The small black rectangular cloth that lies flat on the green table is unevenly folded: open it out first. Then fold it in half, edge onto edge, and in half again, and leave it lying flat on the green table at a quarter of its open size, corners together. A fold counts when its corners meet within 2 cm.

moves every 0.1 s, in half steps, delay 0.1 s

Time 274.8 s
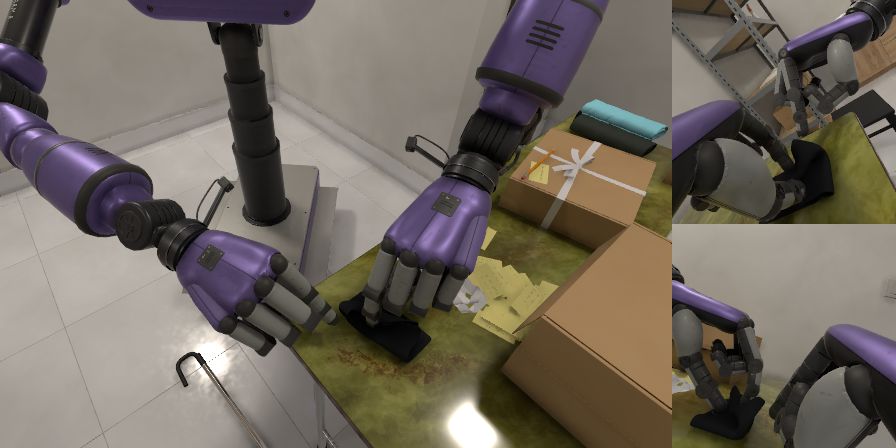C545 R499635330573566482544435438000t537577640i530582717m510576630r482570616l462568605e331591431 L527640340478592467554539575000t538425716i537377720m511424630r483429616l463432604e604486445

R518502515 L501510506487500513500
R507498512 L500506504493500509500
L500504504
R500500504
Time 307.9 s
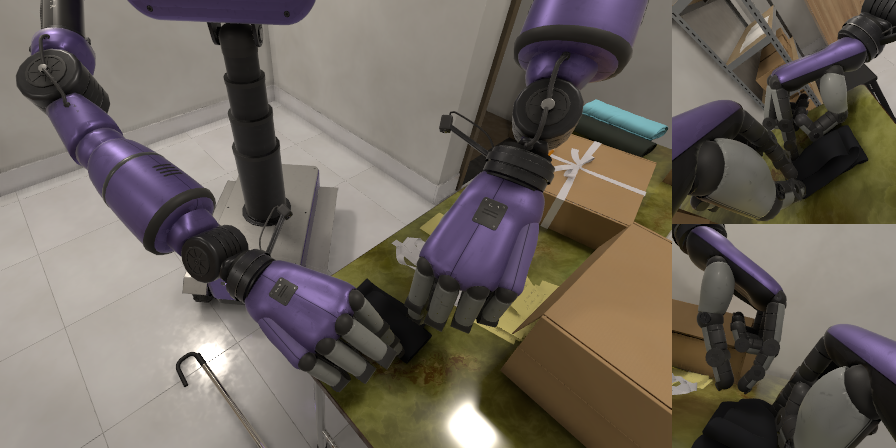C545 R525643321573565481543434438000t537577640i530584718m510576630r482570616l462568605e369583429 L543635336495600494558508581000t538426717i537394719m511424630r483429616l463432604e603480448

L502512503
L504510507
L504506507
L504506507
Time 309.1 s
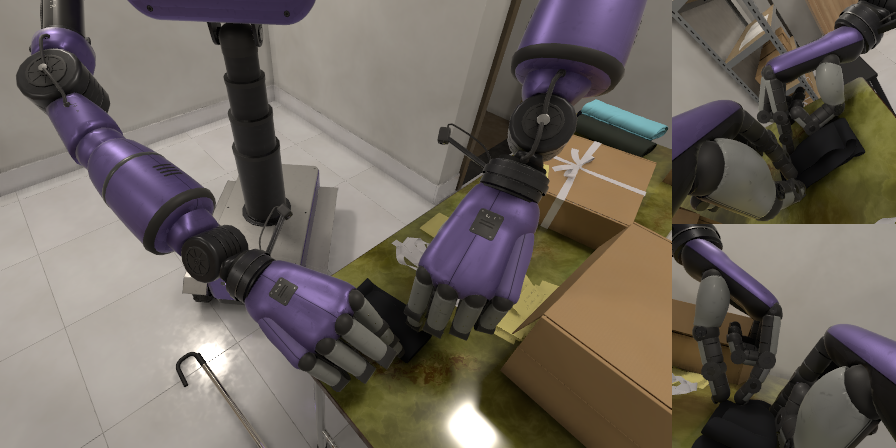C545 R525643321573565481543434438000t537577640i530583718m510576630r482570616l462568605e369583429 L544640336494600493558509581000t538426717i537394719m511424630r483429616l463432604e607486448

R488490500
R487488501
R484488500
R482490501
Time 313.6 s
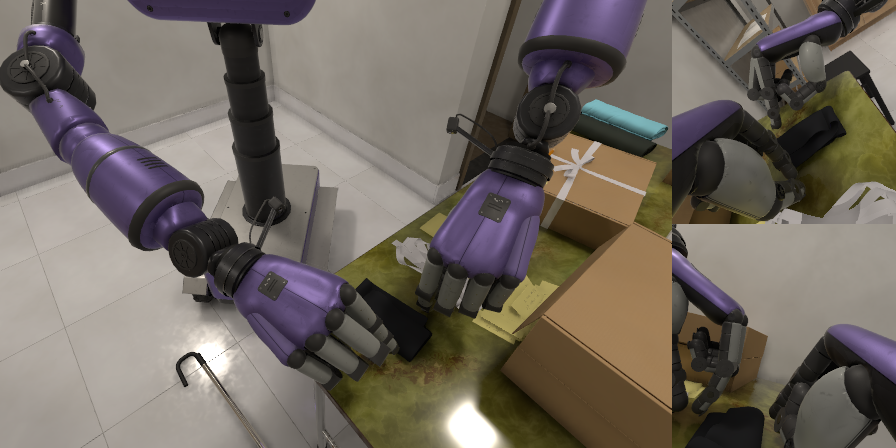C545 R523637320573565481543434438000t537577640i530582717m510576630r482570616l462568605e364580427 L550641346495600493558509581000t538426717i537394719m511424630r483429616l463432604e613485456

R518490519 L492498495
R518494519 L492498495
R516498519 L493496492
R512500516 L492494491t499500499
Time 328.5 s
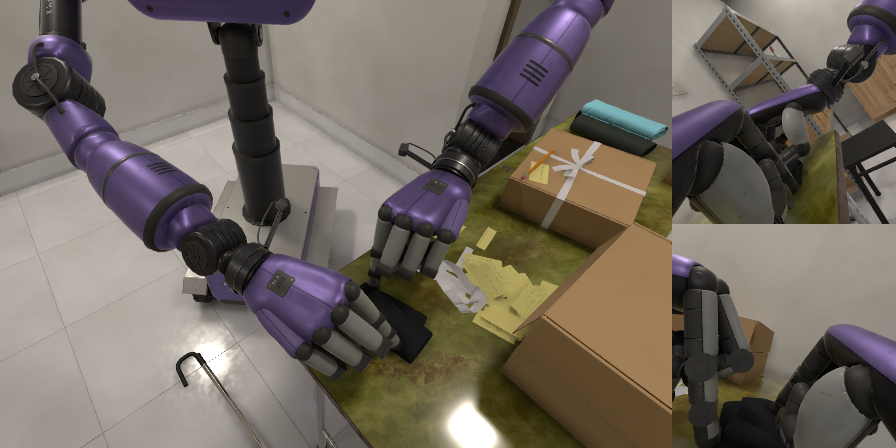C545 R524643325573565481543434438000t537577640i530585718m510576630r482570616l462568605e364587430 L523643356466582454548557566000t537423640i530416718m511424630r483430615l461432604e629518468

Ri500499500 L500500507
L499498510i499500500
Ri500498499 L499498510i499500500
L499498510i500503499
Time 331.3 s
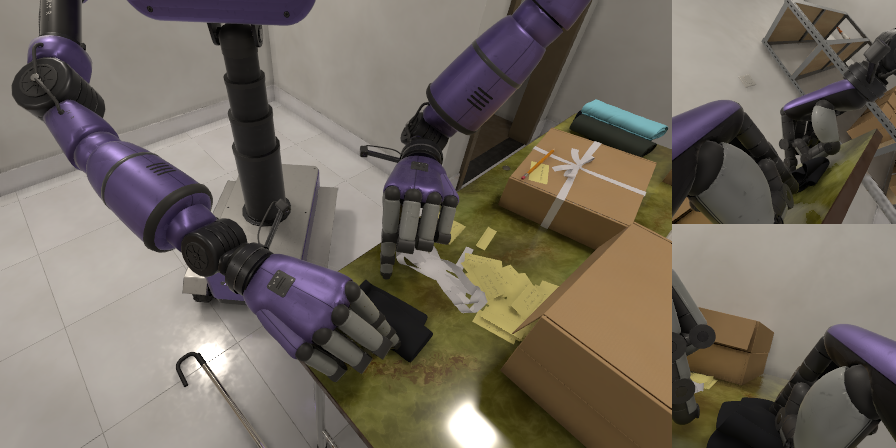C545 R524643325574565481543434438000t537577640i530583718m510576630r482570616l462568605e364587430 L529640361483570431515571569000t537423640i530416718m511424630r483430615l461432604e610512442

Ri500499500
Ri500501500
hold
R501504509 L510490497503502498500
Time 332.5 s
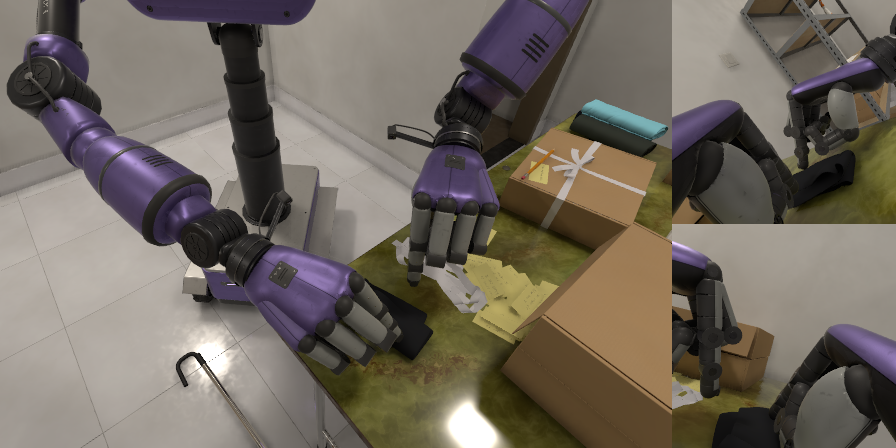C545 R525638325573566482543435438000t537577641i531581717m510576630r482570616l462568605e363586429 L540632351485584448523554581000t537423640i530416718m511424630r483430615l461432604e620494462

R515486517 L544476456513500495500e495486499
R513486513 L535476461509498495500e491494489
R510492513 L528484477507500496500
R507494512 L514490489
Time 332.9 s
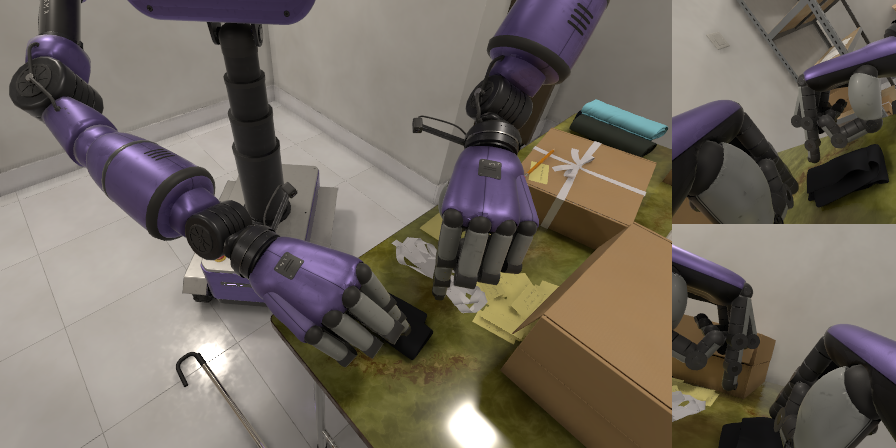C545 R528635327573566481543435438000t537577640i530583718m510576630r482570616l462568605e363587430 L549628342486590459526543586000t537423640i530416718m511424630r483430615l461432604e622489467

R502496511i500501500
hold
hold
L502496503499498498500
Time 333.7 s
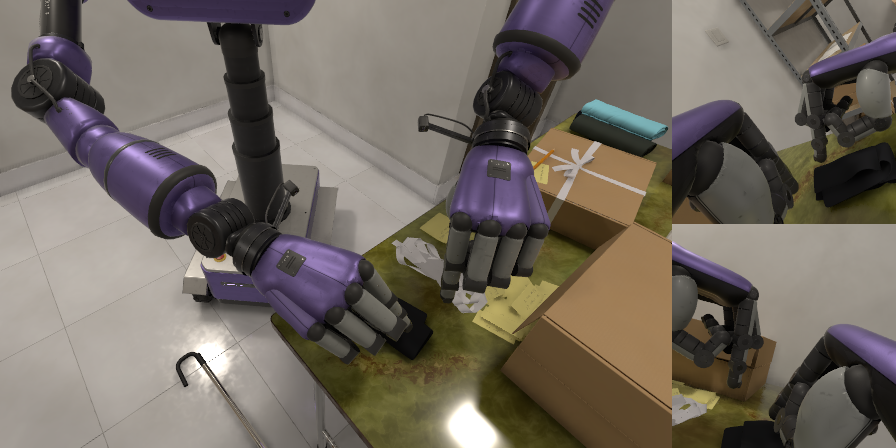C545 R528634327573566481543434438000t537577640i531581717m510576630r482570616l462568605e364587430 L551627340488591460526542587000t537423640i530416718m511424630r483430615l461432604e621487467

R501500509
hold
R501500509
R503502510
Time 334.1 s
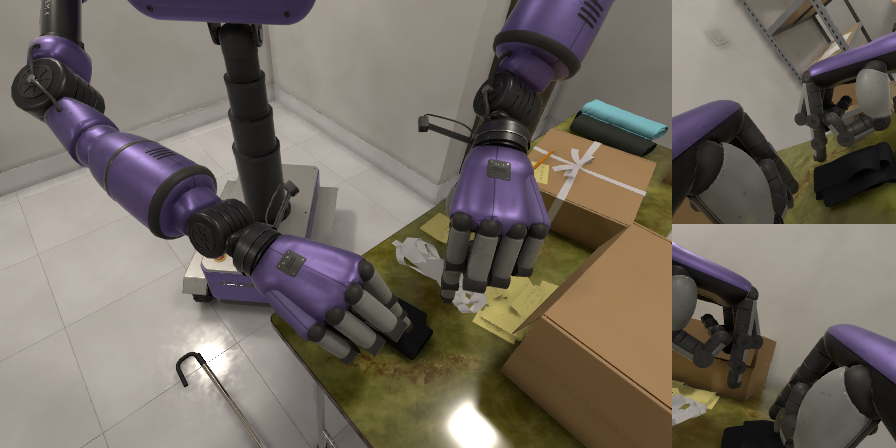C545 R529634327573566481543434438000t537577640i531581717m510576630r482570616l462568605e364587430 L551627340488591460526542587000t537423640i530416718m511424630r483430615l461432604e621487467

R508504514
R511506519
R514508524
R514510524
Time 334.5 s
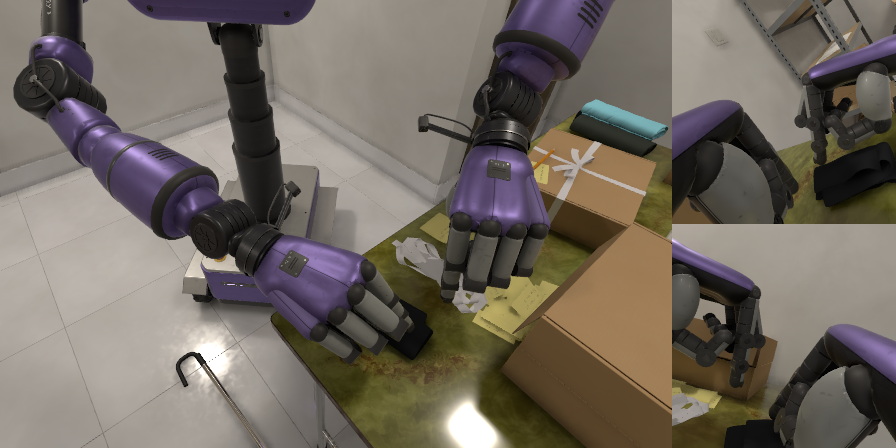C545 R530635328573566482543434438000t537577640i531581717m510576630r482570616l462568605e365588431 L551627340488591460526542587000t537423640i530416718m511424630r483430615l461432604e621487467

R513516522
R509518516
R504520511
R501518509
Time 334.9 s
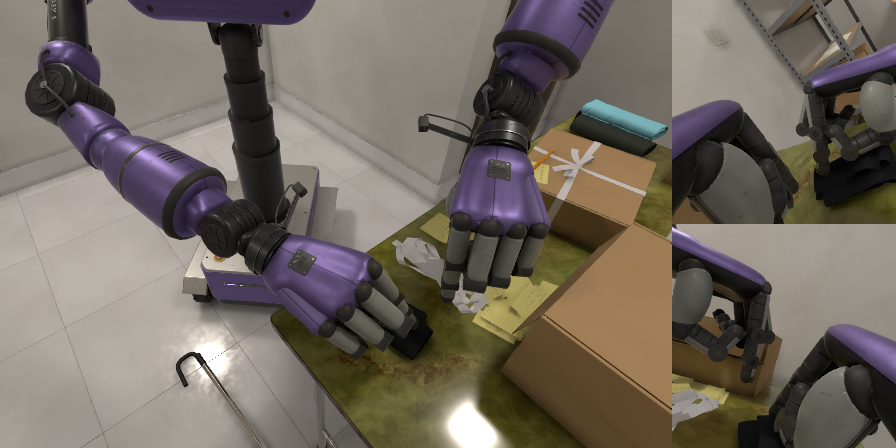C545 R532638330573566481543434438000t537577641i531581717m510576630r482570616l462568605e367591433 L551627340488591460526542587000t537423640i530416718m511424630r483430615l461432604e621487467

R497510502
R495502499
R492500495
R492500495i499504501
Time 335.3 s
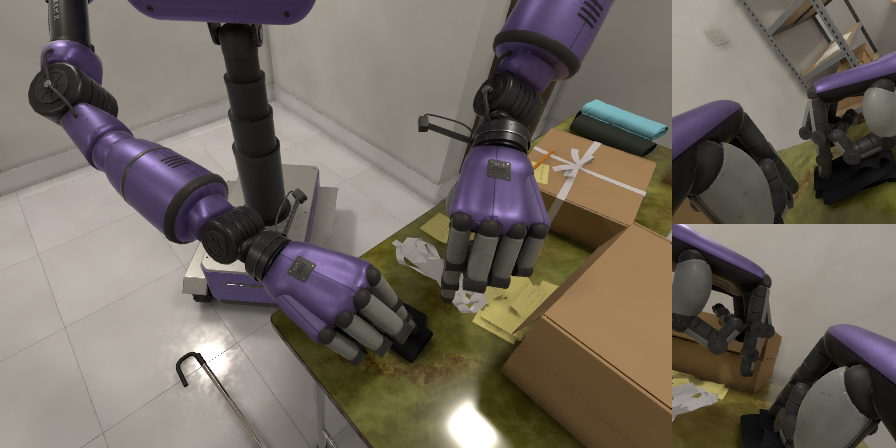C545 R532640329573565481543434438000t537577641i531581717m510576630r482570616l462568605e368590433 L551627340488591460526542587000t537423640i530416718m511424630r483430615l461432604e621487467

R492500495
R492500495i499505502
R491500496
R490498494i499506502
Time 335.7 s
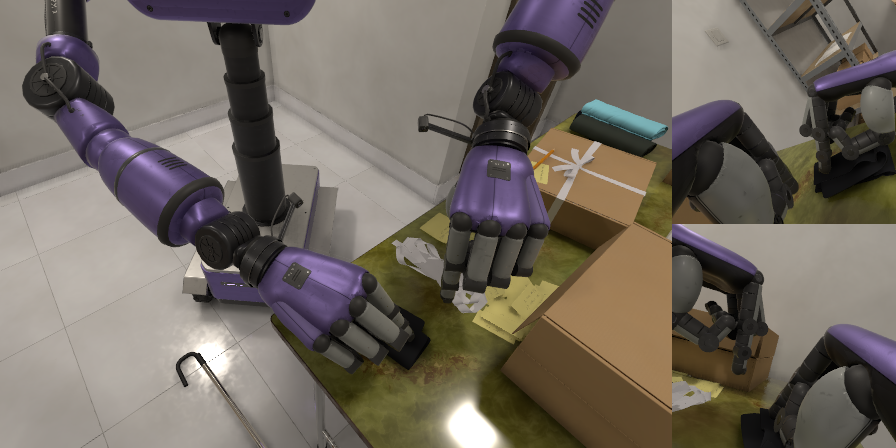C545 R530641326573565481543434438000t537577640i530581717m510576630r482570616l462568605e369586431 L551627340488591460526542587000t537423640i530416718m511424630r483430615l461432604e621487467

R491500496
R489502497i500502501
R489502497i500498499
R489500497
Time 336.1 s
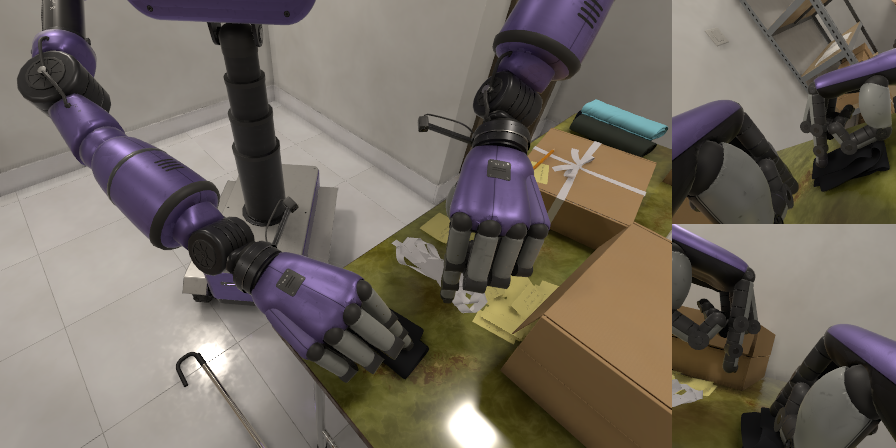C545 R528641323573565482543434438000t537577640i530587719m510576630r482570616l462568605e369583429 L551627340488591460526542587000t537423640i530416718m511424630r483430615l461432604e621487467

R490500499
R492502502i500497499
R495502503i500498500
hold
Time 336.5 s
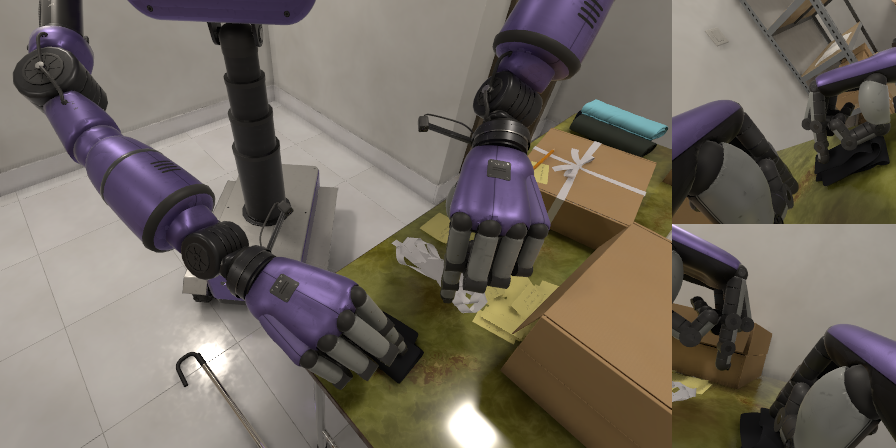C545 R526641321573565481543434438000t537577640i530584718m510576630r482570616l462568605e369581429 L551627340488591460526542587000t537423640i530416718m511424630r483430615l461432604e621487467

Ri500501500
Ri500501500
hold
Ri499503501 L500502500496500500500
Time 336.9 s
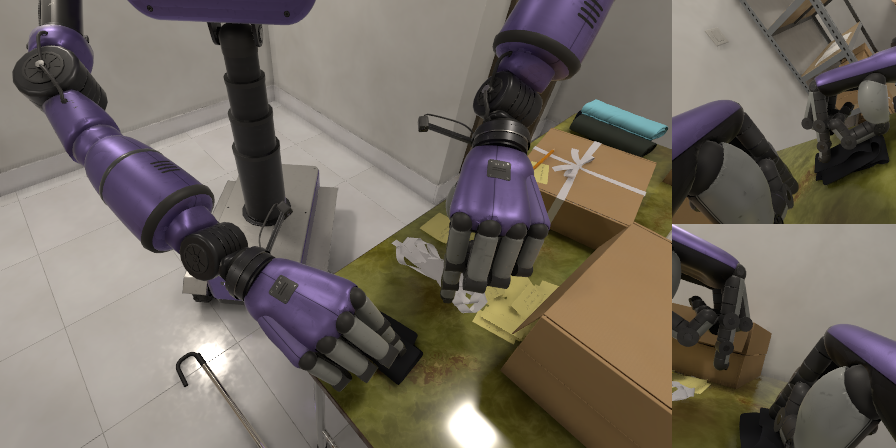C545 R526641321573566481543434438000t537577640i531581717m510576630r482570616l462568605e369581428 L551627340488591460526542587000t537423640i530416718m511424630r483430615l461432604e621487467

Ri499504501 L496508498492500502500
L494518494484498505500
Ri499504501 L492524491478498506500e511582471
Ri499505502 L492528491476496507500e503584461
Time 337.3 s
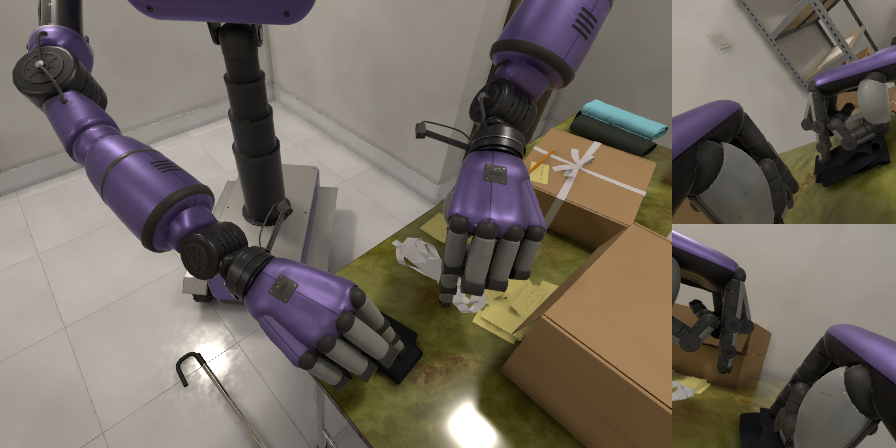C545 R526641321573566481543434438000t537577640i530582717m510576630r482570616l462568605e369581428 L550629338487588455525547584000t537423640i530416718m511424630r483430615l461432604e623494467

Ri499506502 L491526489476498510500e486570445
L491528489476498510500e475564434
L488528488476498510500e473568435
R500502512i500498499 L487526489481498507500e470560437
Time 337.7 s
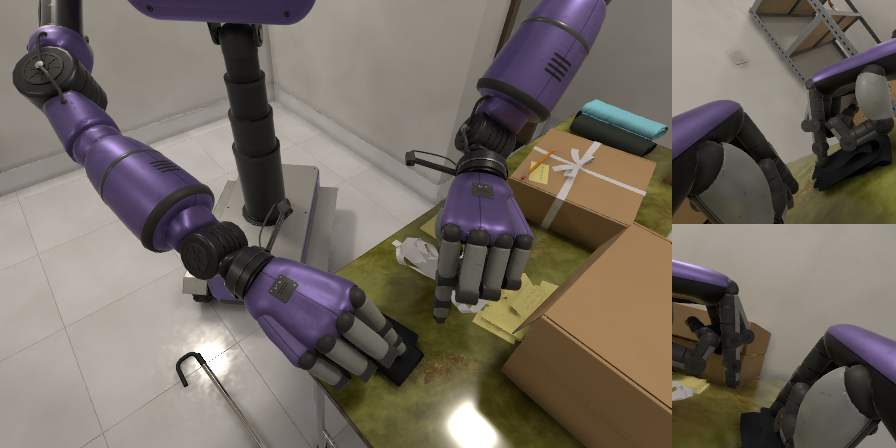C545 R526641320573566481543434438000t537577640i530587719m510576630r482570616l462568605e369581429 L547635334484579440521562576000t537423640i530416718m511424630r483430615l461432604e623507461

Ri500497499 L483524487e462540436
L480516482496500500500e451516429
Ri500500501 L479514484498500501500e439498420
Ri500499500 L486512488e437490424
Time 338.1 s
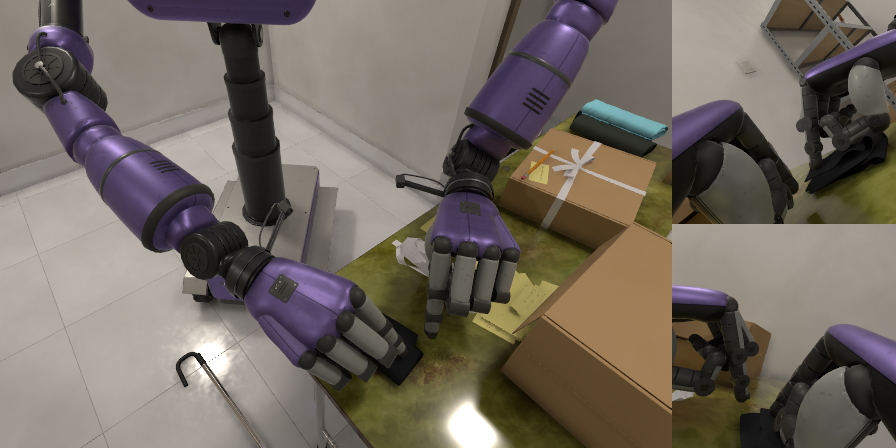C545 R526640321573565481543434438000t537577640i530585718m510576630r482570616l462568605e369582428 L544639330482572433518569570000t537423640i530416718m511424630r483430615l461432604e619515452

Ri500498499 L489502490e449490442
L491500493e460492456
L490496492e462494460
Ri500503501 L490498492e463496461
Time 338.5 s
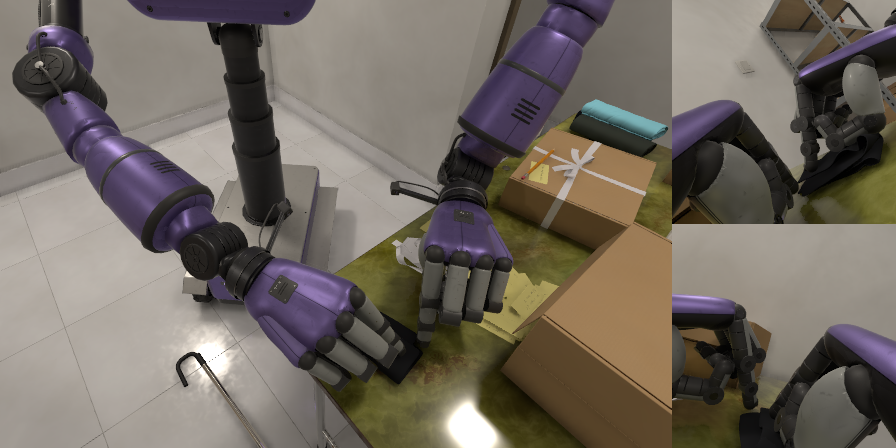C545 R526640321573565481543434438000t537577640i530581717m510576630r482570616l462568605e369581428 L541641327481571432518570569000t537423640i530416718m511424630r483430615l461432604e611512443

L490498492e463500461
Ri499504501 L492498495e464498463
Ri499504501 L494502497e461500461
L494504497e452502454
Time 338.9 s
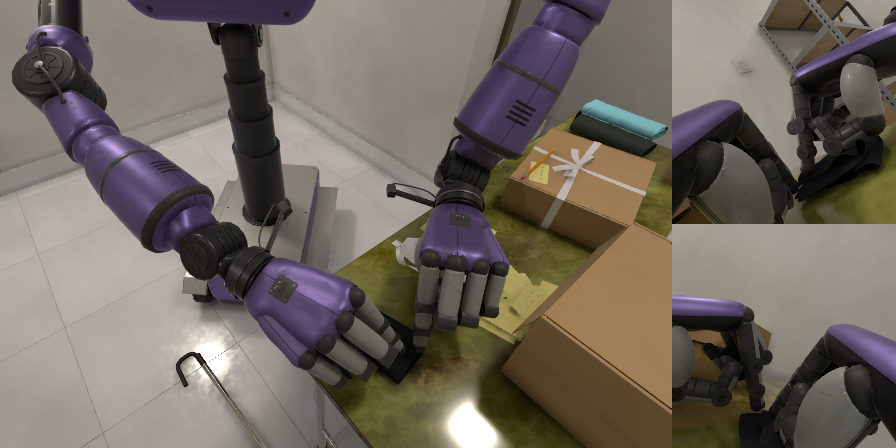C545 R526640321573565481543434438000t537577640i531582717m510576630r482570616l462568605e369581428 L539641325482572433518570570000t537423640i530416718m511424630r483430615l461432604e607510438

Ri499505502 L496508498e449498453
Le460500463
hold
hold
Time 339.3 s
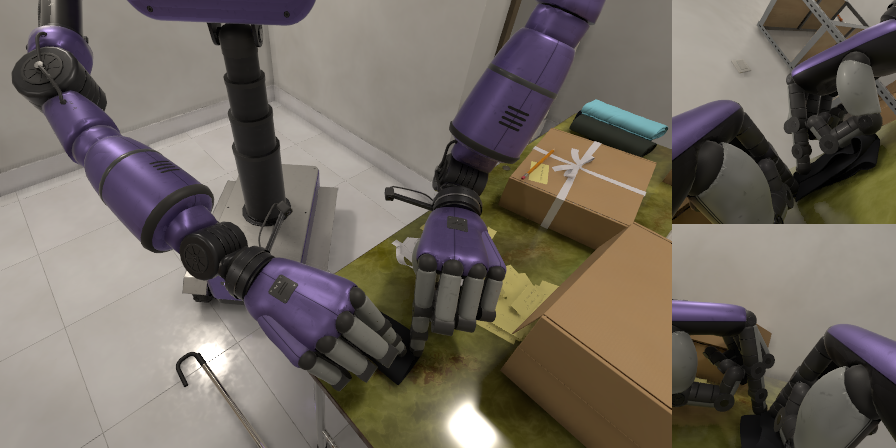C545 R526641321573566481543434438000t537577640i530585718m510576630r482570616l462568605e369581428 L538643325481572433518570569000t537423640i530416718m511424630r483430615l461432604e600508433

hold
R498492508 Li500501500
R496482505i500499500
R491478501i500498500 Li500502499
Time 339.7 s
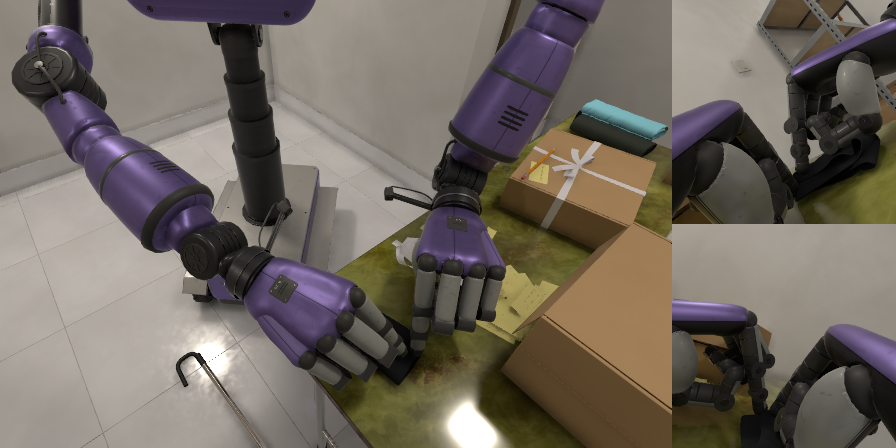C545 R526640321573566481543434438000t537577640i530586719m510576630r482570616l462568605e368581428 L538643325482572433518570570000t537423640i530415718m511424630r483430615l461432604e600508433

R487482494
R482490490i500498500 Li499500500
R480494486i500498500 Li499498501
R479498484
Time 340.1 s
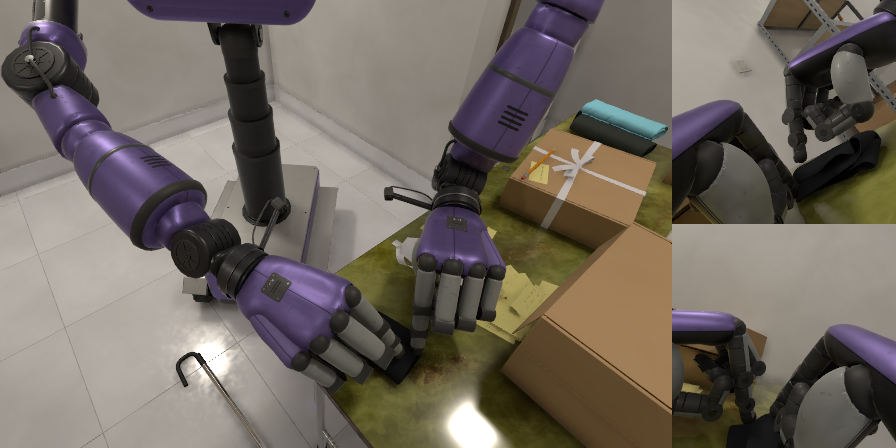C545 R523636318573566481543434438000t537577640i530585718m510576630r482570616l462568605e367578426 L538642324482572433518570569000t537423640i530418717m511424630r483430615l461432604e600508433

R479500484i500499500
R487510494i500502501
R494518501
R504524514
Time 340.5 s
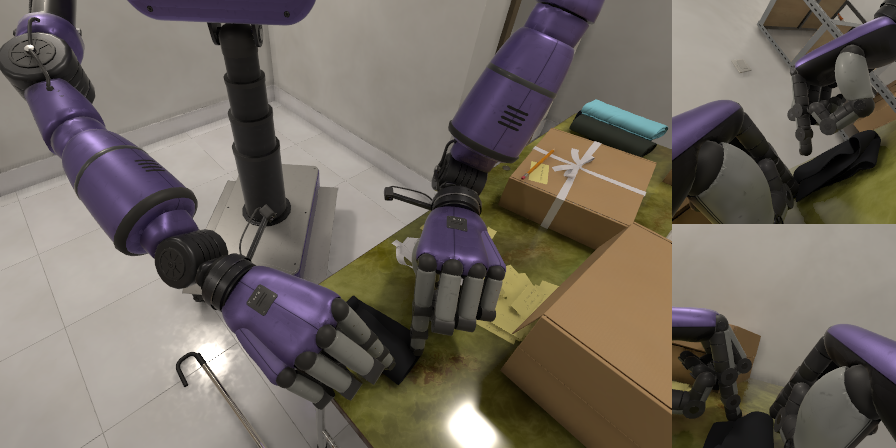C545 R520636313574565482543434438000t537577640i530583718m510576630r482570616l462568605e369574425 L538643325482572433518570570000t537423640i530417718m511424630r483430615l461432604e600508433

R506522522 Li499498501
R505518520
R499512514
R498512513
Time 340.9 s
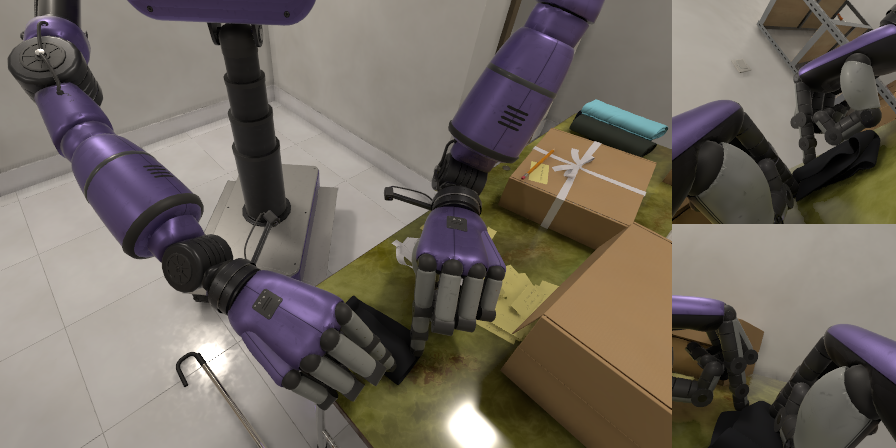C545 R521641315573565482543434438000t537577640i530584718m510576630r482570616l462568605e371576427 L538643325482572433518570570000t537423640i530415718m511424630r483430615l461432604e600508433

R497512511
R497512511i500499500 Li500501500
R497512511
Li500502499
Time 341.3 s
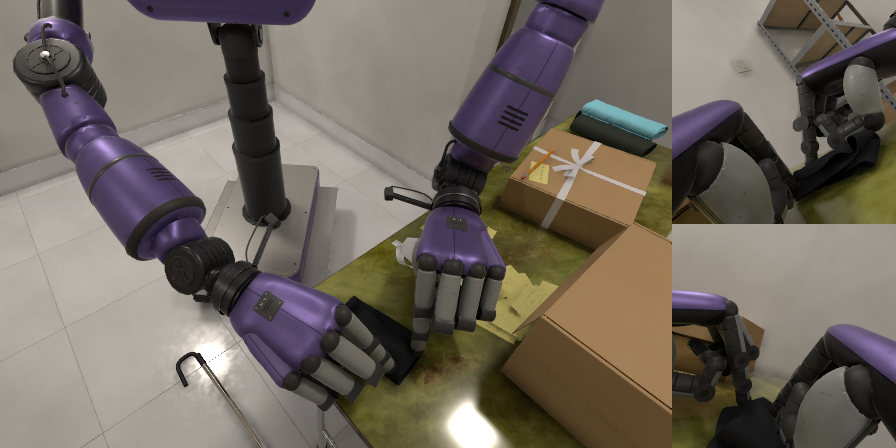C545 R521643315574565482543434438000t537577640i530585718m510576630r482570616l462568605e372577427 L538643325482572433518570570000t537423640i530414718m511424630r483430615l461432604e600508433

hold
L501500502
Ri499499500 Li500503499
Li500502499
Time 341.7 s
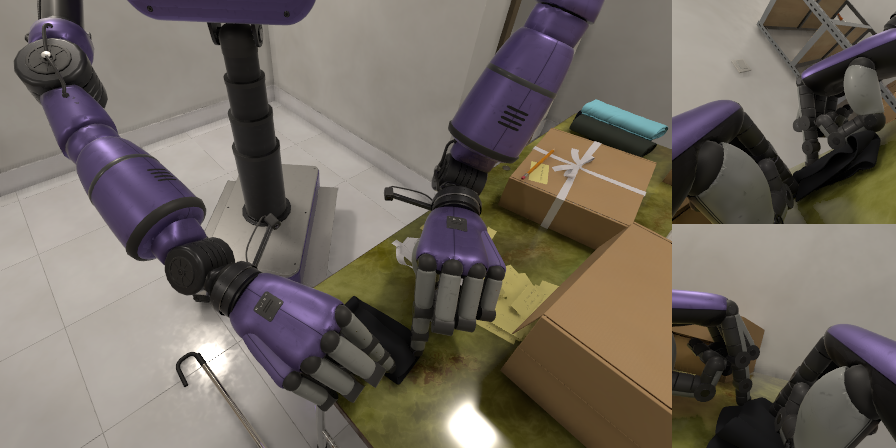C545 R521643315574565482543434438000t537577640i530584718m510576630r482570616l462568605e372577427 L538643325482572433518570570000t537423640i530415718m511424630r483430615l461432604e600508433

R499504510
R498498508 Li500504499
R496492509i500496499 Li500505499
R495486508i500496499 Li501507497
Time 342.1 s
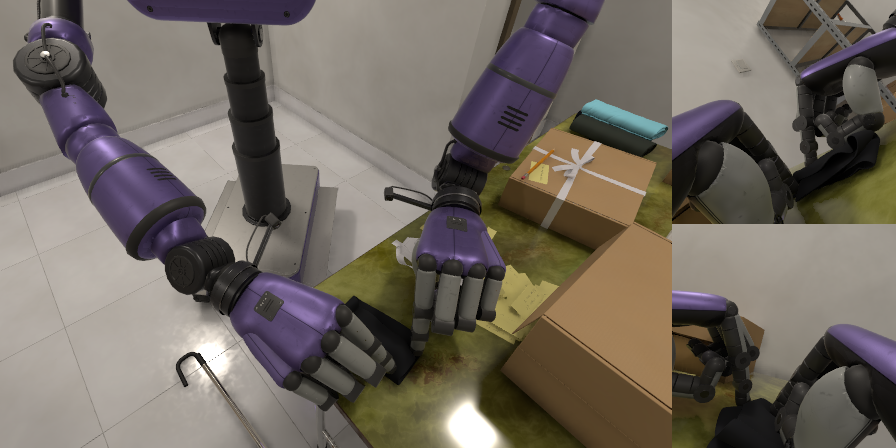C545 R521642315573565482543434438000t537577640i530585718m510576630r482570616l462568605e372577427 L538643325482572433518570570000t537423640i530416718m511424630r483430615l461432604e600508433

R492488502i500498499 Li501505498
R489496497i500501500
R489506502 Li500503499
R496510509 Li501505498
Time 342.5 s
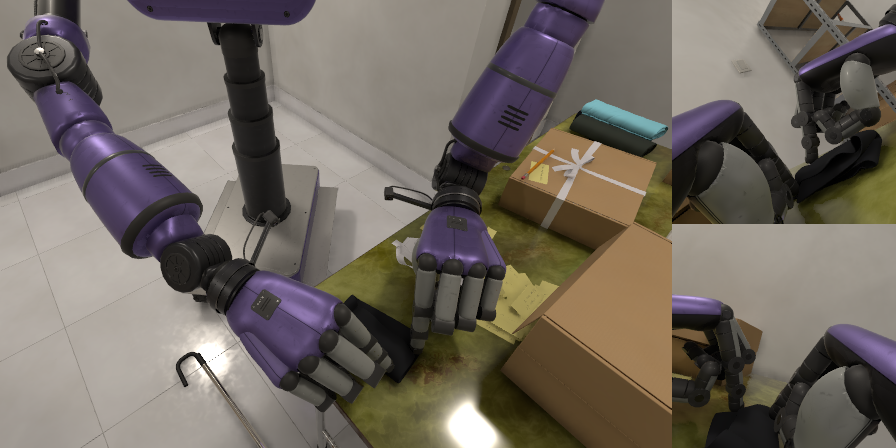C545 R520640313573566481543434438000t537577640i531580717m510576630r482570616l462568605e371575426 L538642325482572433518570570000t537423640i531420716m511424630r483430615l461432604e600508433

R498512513
R500512512 Li501505498
R498512513i499504501 Li501506497
R498510513 Li501507497
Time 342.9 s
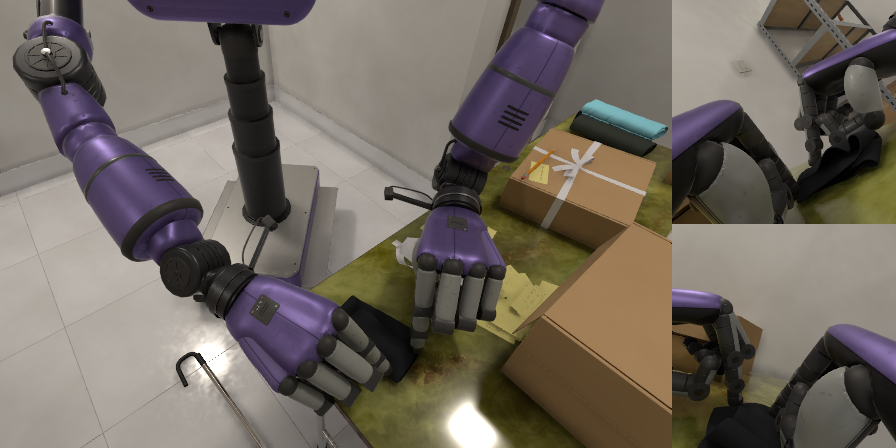C545 R520643313573565482543434438000t537577641i531580717m510576630r482570616l462568605e373576427 L538642325482572433518570569000t537423640i531421716m511424630r483430615l461432604e600507433

R497508511i499505502 Li501505498
Ri499506502 Li501504498
Ri499506502 Li501505498
hold
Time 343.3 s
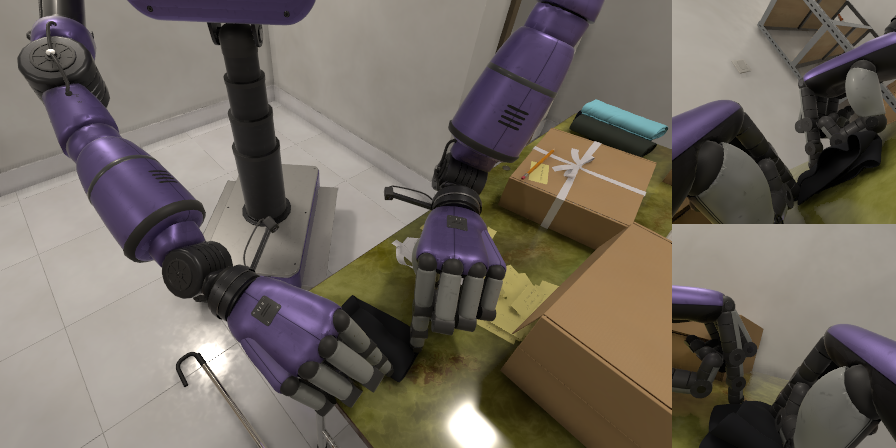C545 R520643313574565482543434438000t537577640i530583718m510576630r482570616l462568605e374576428 L538642325482572433518570569000t537423640i532423715m511424630r483430615l461432604e600507433

Li501506498
Li501506497
Ri499500500 Li501507497
Ri500499500 Li501505497
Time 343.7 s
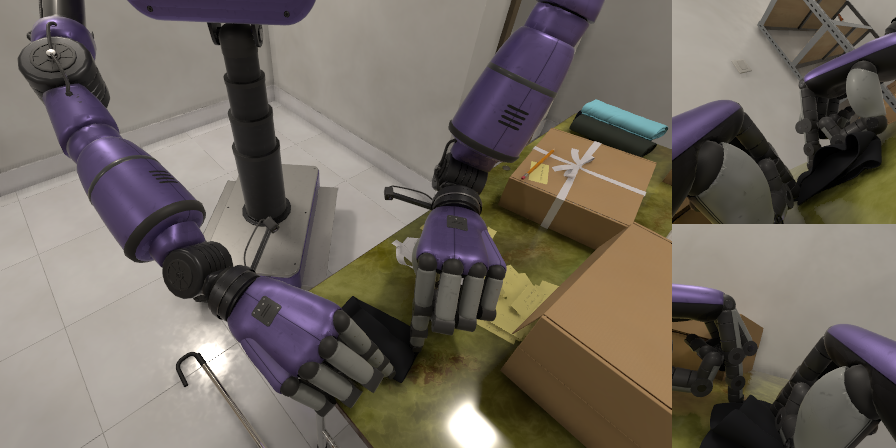C545 R520644313573565482543434438000t537577640i530587719m510576630r482570616l462568605e374576428 L538642325482572433518570569000t537423640i532425715m511424630r483430615l461432604e600507433

hold
Ri500498499
hold
Ri500497499 Li501506498
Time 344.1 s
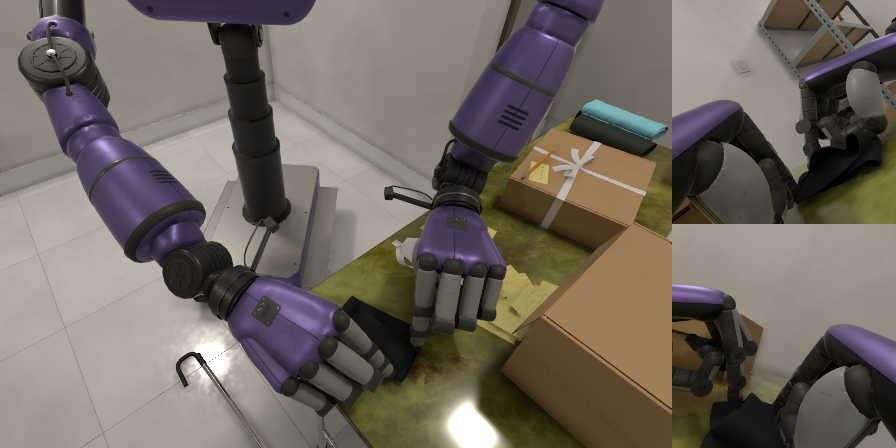C545 R520644313573565482543434438000t537577640i530587719m510576630r482570616l462568605e374576428 L538642324482572433518570569000t537423640i532425714m511424630r483430615l461432604e600507433

L502504508
Ri501493498 L505504509i501507497
Ri500497499 L505506509
L507506508e499520494
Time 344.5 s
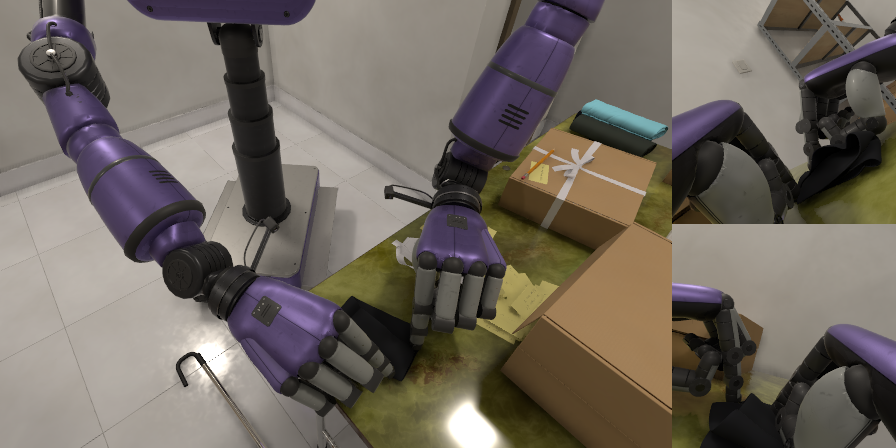C545 R520644313573565482543434438000t537577640i530585718m510576630r482570616l462568605e374576428 L539642325482572433518570569000t537423640i532426714m511424630r483430615l461432604e601507433

Ri500498499 L506506510e503522498
Ri500499500 L507506512
L506506510
L507506508i501505498
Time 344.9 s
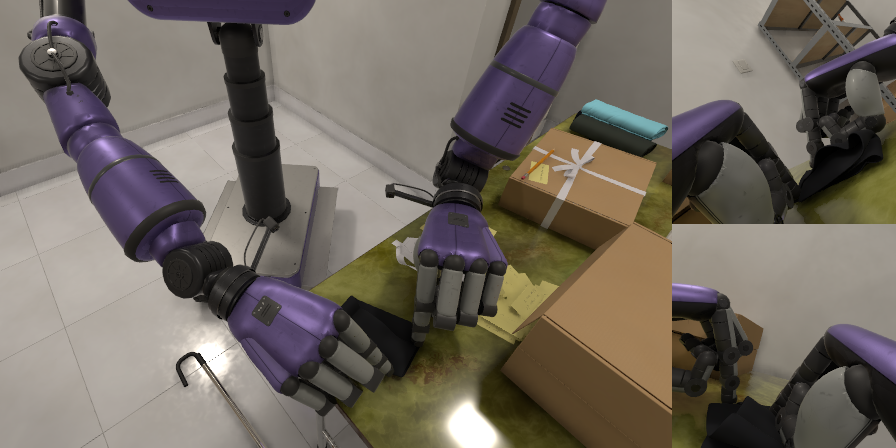C545 R520643313573565482543434438000t537577640i530582717m510576630r482570616l462568605e374576428 L539642327482572433518570569000t537423640i532427713m511424630r483430615l461432604e603508436

L507506508
L507506508
hold
Ri500499500 Li500505497
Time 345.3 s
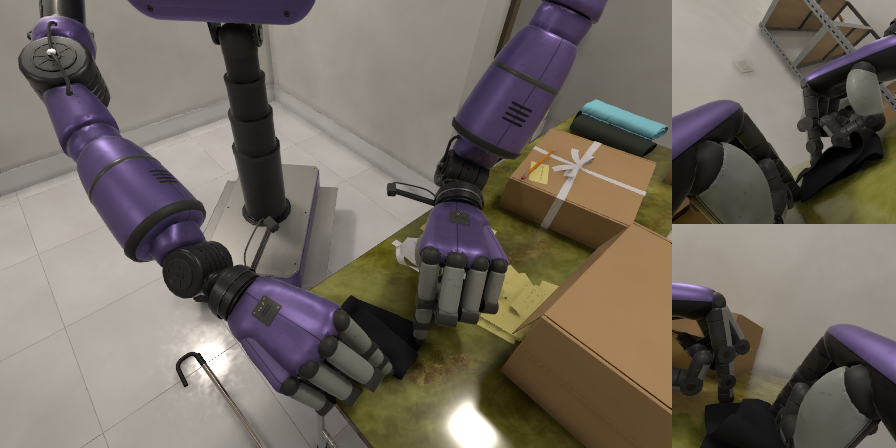C545 R520643313573565482543434438000t537577640i530583718m510576630r482570616l462568605e374576428 L540642328482572433518570569000t537423640i532426714m511424630r483430615l461432604e604508437

Ri500499500 Li500505498
Ri500499500 Li500504498
R494504510
L503502501
